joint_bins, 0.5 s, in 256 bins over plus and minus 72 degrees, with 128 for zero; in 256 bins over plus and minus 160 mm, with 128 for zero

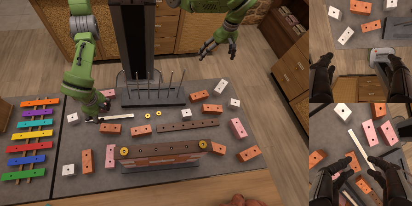R joints -7 45 -13 74 59 -147 -89, 588 -134 140, -12 -1 -99, -90 42 11, 36, tips 18 -28 147, 18 24 147, -18 24 147, -18 -24 147. L joints 37 -38 85 69 68 -157 121, 349 399 219, 0 0 -100, 0 -100 0, 126, tips 18 74 147, 18 -74 147, -18 -74 147, -18 74 147. Torso joints 784. Base. Camera 899 64 782, -48 5 -88, 5 100 2

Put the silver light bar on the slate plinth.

138 124 127 122 116 143 71 62 128 131 127 128 130 128 128 130 128 128 126 128 128 128 128 128 128 128 128 255 128 128 128 128 128 128 128 128 128 128 128 128 128 128 128 128
